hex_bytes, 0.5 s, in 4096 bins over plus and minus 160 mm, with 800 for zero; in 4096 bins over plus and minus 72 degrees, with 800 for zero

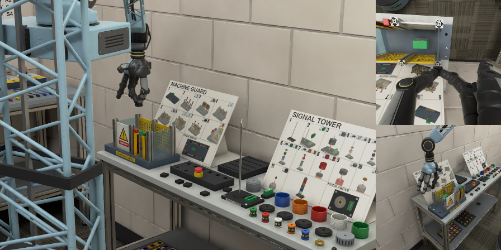R -208 587 2447, -1 100 2, -64 -2 76, 1, tips 0 -12 176, 30 103 174, 0 13 179, -30 99 175. Camera 802, 0 28 96, 100 0 0

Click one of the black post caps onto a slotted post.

8207EE97E800800800FFF800800800800800800800800800800800800
